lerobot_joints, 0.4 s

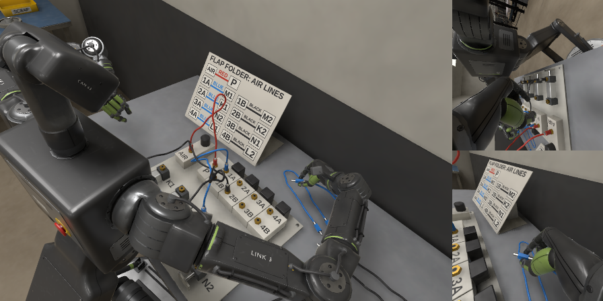R joints 56 67 -59 80 120 -52 -25, 527 -328 99, -8 45 -89, 89 43 14, 2, tips 16 34 124, 16 58 125, 7 45 62, -10 43 56, -22 42 51. L joints 88 87 -82 122 -38 82 52, 292 236 212, 31 -53 -79, 86 50 0, 13, tips 15 -27 124, 15 -67 125, 6 -44 74, -10 -41 66, -21 -39 60. Torso joints 417. Base. Camera -120 -462 826, 58 40 -71, 61 -79 6
{"right_j1.pos": 55.8, "right_j2.pos": 66.6, "right_j3.pos": -59.4, "right_j4.pos": 79.6, "right_j5.pos": 119.8, "right_j6.pos": -52.3, "right_j7.pos": -25.1, "right_grip.pos": 2, "right_thumb_x.pos": 16.1, "right_thumb_y.pos": 34.5, "right_thumb_z.pos": 124.0, "right_index_x.pos": 15.9, "right_index_y.pos": 57.6, "right_index_z.pos": 125.1, "right_middle_x.pos": 6.7, "right_middle_y.pos": 45.0, "right_middle_z.pos": 61.8, "right_ring_x.pos": -10.4, "right_ring_y.pos": 43.2, "right_ring_z.pos": 55.7, "right_little_x.pos": -22.2, "right_little_y.pos": 42.3, "right_little_z.pos": 50.7, "left_j1.pos": 88.5, "left_j2.pos": 86.6, "left_j3.pos": -82.0, "left_j4.pos": 122.1, "left_j5.pos": -37.7, "left_j6.pos": 82.1, "left_j7.pos": 51.6, "left_grip.pos": 13, "left_thumb_x.pos": 14.6, "left_thumb_y.pos": -27.4, "left_thumb_z.pos": 124.1, "left_index_x.pos": 15.0, "left_index_y.pos": -66.6, "left_index_z.pos": 125.2, "left_middle_x.pos": 6.2, "left_middle_y.pos": -43.6, "left_middle_z.pos": 74.1, "left_ring_x.pos": -10.0, "left_ring_y.pos": -40.6, "left_ring_z.pos": 66.5, "left_little_x.pos": -20.9, "left_little_y.pos": -38.8, "left_little_z.pos": 59.8, "t1.pos": 416.7, "forward.pos": 0.0, "left.pos": 0.0, "turn_left.pos": 0.0}

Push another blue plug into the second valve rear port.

{"right_j1.pos": 56.1, "right_j2.pos": 66.2, "right_j3.pos": -57.0, "right_j4.pos": 81.5, "right_j5.pos": 120.5, "right_j6.pos": -59.3, "right_j7.pos": -37.9, "right_grip.pos": 0, "right_thumb_x.pos": 17.2, "right_thumb_y.pos": 47.6, "right_thumb_z.pos": 119.8, "right_index_x.pos": 18.1, "right_index_y.pos": 44.5, "right_index_z.pos": 120.0, "right_middle_x.pos": 6.7, "right_middle_y.pos": 45.0, "right_middle_z.pos": 61.6, "right_ring_x.pos": -10.6, "right_ring_y.pos": 42.7, "right_ring_z.pos": 55.8, "right_little_x.pos": -21.8, "right_little_y.pos": 42.4, "right_little_z.pos": 50.8, "left_j1.pos": 88.5, "left_j2.pos": 86.6, "left_j3.pos": -82.0, "left_j4.pos": 122.2, "left_j5.pos": -37.7, "left_j6.pos": 82.1, "left_j7.pos": 51.6, "left_grip.pos": 13, "left_thumb_x.pos": 14.3, "left_thumb_y.pos": -27.5, "left_thumb_z.pos": 124.4, "left_index_x.pos": 15.1, "left_index_y.pos": -66.5, "left_index_z.pos": 125.4, "left_middle_x.pos": 6.1, "left_middle_y.pos": -43.8, "left_middle_z.pos": 74.4, "left_ring_x.pos": -10.0, "left_ring_y.pos": -40.7, "left_ring_z.pos": 65.9, "left_little_x.pos": -20.7, "left_little_y.pos": -38.7, "left_little_z.pos": 59.8, "t1.pos": 416.7, "forward.pos": 0.0, "left.pos": 0.0, "turn_left.pos": 0.0}
